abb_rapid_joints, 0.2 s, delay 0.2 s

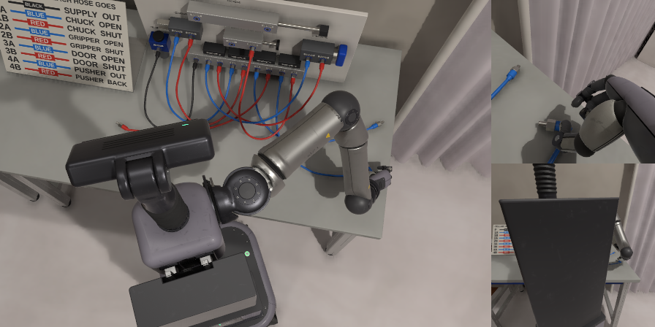R joints 103 62 -47 111 -29 73 84, 119 -555 819, 59 -6 -80, -12 -99 -2, 13, tips 14 21 90, 14 58 92, 6 37 62, -9 34 56. Torso joints 816. Base. Camera -205 -97 2281, 29 -7 -95, -29 -96 -2
MoveAbsJ [103.0,61.9,-46.5,110.7,-28.8,73.4,84.3], vmax, fine, tool0;
g_MoveTo 13.2;
Set_thumb [14.4,21.3,90.1];
Set_index [14.5,57.5,91.7];
Set_middle [5.5,36.7,62.4];
Set_ring [-8.5,34.1,55.6];
Set_torso [815.8];
Set_base [0.0,0.0,0.0];

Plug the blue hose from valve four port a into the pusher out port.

MoveAbsJ [96.3,70.0,-41.6,99.0,-45.2,76.6,81.3], vmax, fine, tool0;
g_MoveTo 13.3;
Set_thumb [14.4,21.2,90.1];
Set_middle [5.5,36.7,62.5];
Set_ring [-8.5,33.9,56.3];
Set_base [0.0,0.1,0.0];
